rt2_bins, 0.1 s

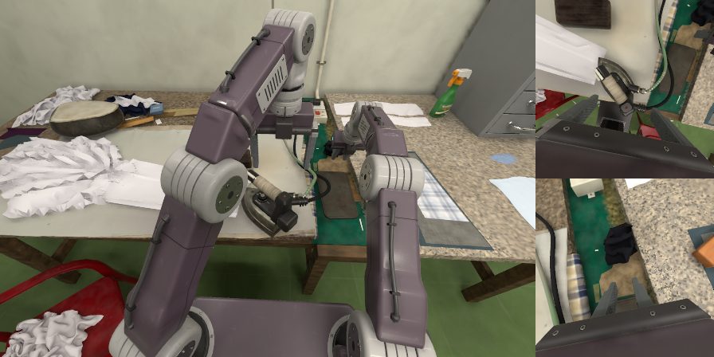R 663 -248 35, 39 -2 -92, -4 -100 0, 32. L 408 -14 231, 0 0 -100, 0 -100 0, 110. Camera 24 2 585, 68 3 -73, 4 -100 0

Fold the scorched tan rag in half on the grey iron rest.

0 128 128 128 128 128 128 188 128 128 128 128 128 128 0
